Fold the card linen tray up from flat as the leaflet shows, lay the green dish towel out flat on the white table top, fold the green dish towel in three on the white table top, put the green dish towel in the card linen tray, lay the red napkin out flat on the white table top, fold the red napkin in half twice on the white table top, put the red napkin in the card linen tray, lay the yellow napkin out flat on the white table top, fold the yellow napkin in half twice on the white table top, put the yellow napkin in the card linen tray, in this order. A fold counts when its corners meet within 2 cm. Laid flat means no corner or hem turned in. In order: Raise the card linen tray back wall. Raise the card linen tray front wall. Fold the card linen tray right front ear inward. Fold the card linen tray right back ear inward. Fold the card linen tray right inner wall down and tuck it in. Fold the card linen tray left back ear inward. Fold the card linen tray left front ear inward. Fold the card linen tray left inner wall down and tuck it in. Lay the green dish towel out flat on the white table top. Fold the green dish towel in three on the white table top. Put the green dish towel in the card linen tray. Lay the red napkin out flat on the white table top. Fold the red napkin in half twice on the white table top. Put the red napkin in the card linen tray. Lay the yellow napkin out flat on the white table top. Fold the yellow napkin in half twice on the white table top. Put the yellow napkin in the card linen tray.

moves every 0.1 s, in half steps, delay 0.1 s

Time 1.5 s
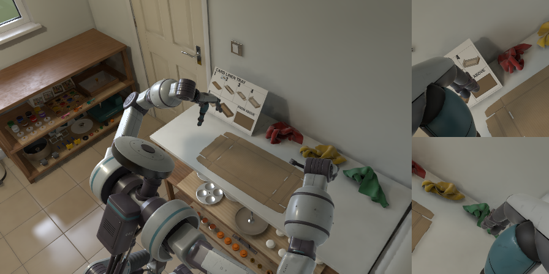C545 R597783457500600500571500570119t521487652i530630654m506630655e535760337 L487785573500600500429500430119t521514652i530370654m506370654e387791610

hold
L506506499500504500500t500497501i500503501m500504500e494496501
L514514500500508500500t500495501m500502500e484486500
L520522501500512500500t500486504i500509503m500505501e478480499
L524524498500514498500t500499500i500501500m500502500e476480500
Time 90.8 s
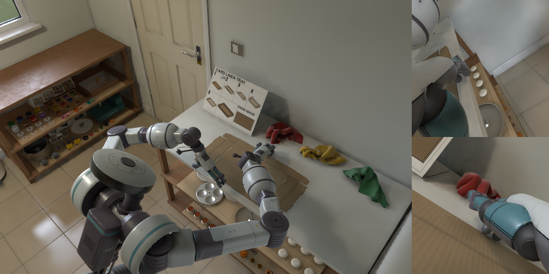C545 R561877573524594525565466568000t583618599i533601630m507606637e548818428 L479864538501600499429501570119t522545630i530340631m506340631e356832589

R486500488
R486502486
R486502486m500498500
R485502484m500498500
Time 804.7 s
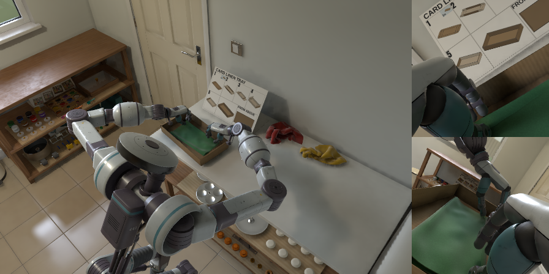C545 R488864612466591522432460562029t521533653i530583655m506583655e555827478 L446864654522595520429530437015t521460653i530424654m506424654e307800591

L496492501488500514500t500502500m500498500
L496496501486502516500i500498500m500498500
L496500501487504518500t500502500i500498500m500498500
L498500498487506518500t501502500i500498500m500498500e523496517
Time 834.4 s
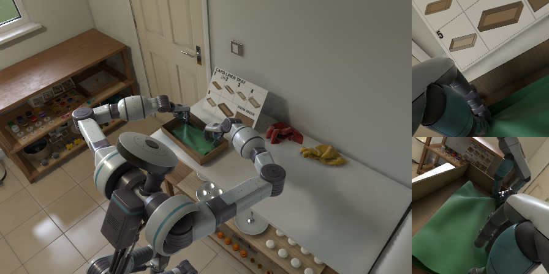C545 R485866610486599509430483569035t521531653i530586655m506586655e555807484 L445864653504600504430505429000t520450654i531433656m506443652e315801596

hold
hold
hold
hold
hold
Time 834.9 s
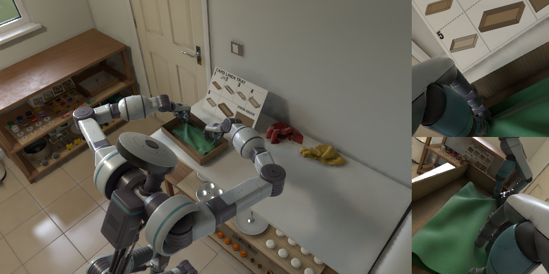C545 R485866610486599509430483569034t521531653i530586655m506586655e555807484 L445864654504600504430506429000t520450654i531433656m506443652e315802597

Rt500496501 L500504502504502497500t503483494i498514495m500500499
L500504502507502493500t502489496i499510496m500497500
L500504500511504490500t501499499i499502498m500491502
L500504500512504488500m500493502
L500504500514504486500t502502500i499500499m500492502
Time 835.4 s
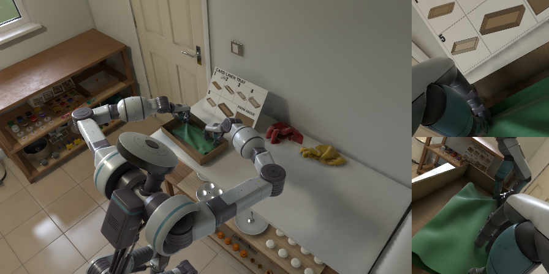C545 R485866610486598509430483569035t521530653i530586655m506586655e555807484 L445865655508599508430511430000t520450653i531432656m506440653e313801595

L500504502514504486500i499501499m500497501
L498502502516506483500t502505500i499498499m500495500
L498500502516506483500t501502500i500499499m500498500
L498492500510504488500t500505500i500495500m500495500
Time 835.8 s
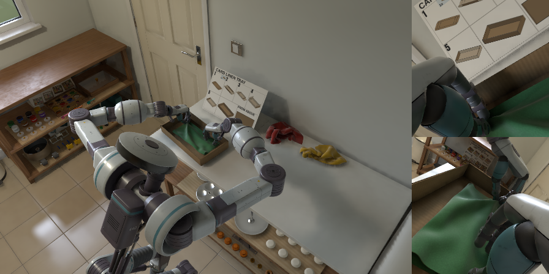C545 R485866610486598509430483569035t521530653i530586655m506586655e555807484 L446865655519597518429526434000t522453653i529432654m506433655e309800592

L500484498t499501500i501498500m500498500
L500478500498500500500t499504500i500495501m500495500
Rt500497500 L498478500495500505500t500501500i500499500m500498500
L497482496493500507500t500504500i500495500m500495500
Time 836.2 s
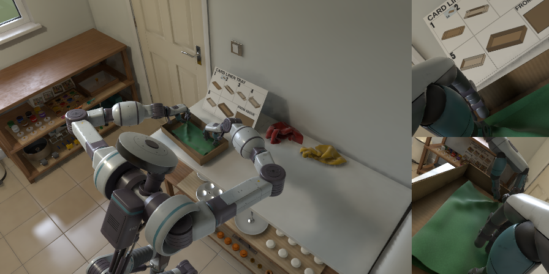C545 R485866610486599509430483569035t521530653i530586655m506586655e555807484 L445862655523595521429532437008t521456653i530428654m506428654e307799591

L495486491491500509500t500501500i500499500m500499500
L492488489491500509500t500504500i500496500m500496500
L492490489493500509500t500506500i500494500m500494500
L495494493495500505500t500507500i500493500m500493500
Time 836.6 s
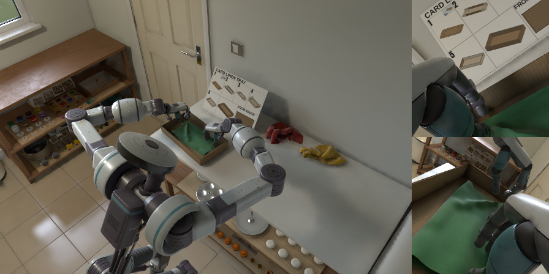C545 R485866610486599509430483569035t521530653i530586655m506586655e555807484 L444859654518597516428524435014t521459653i530425654m505425654e307799591

hold
Rt499497500
hold
Lt500499500i500501500m500502500
L502500498502502498500i500502500
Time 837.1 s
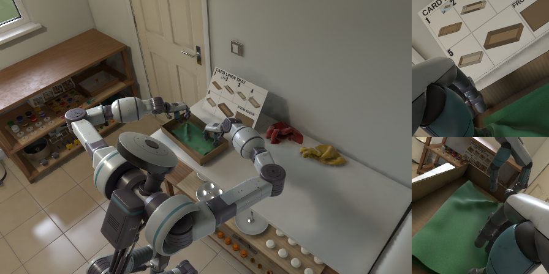C545 R485866610486599509430483569035t521530653i530586655m506586655e555807484 L443858653516598514427521435028t521466653i530418654m505418654e307799591

Rt500498501 L503502495505502495500t500497500i500501500
L505504495507502493500t500498500
L507504495507502493500t501495499i500502500m500501500
L507504495509502491500t500499500i500501500
